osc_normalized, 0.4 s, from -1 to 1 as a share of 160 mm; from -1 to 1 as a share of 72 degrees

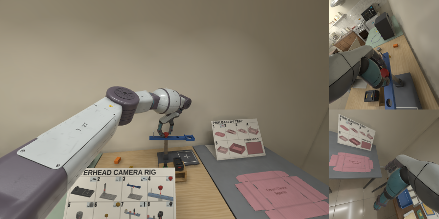R 619 -608 1244, 0 0 -100, 100 0 0, 119, tips 21 -13 152, 30 130 154, 6 130 155. L 866 324 1053, 0 1 -100, 74 -67 -1, 35, tips 22 -30 153, 30 -85 155, 6 -86 154. Base. Head 25 17. Camera 218 37 1448, 87 40 -30, 42 -91 0

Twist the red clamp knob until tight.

[0.000, 0.000, 0.000, 0.000, 0.000, 0.000, -1.00, 0.000, 0.000, 0.000, 0.000, 0.000, 0.000, 0.000, 0.000, 0.000, 0.001, -0.001, 0.008, -0.003, -0.001, -0.130, 0.71, 0.000, -0.034, -0.008, 0.001, 0.034, -0.007, 0.000, 0.014, -0.004, 0.000, 0.000, 0.000, 0.000, 0.000]
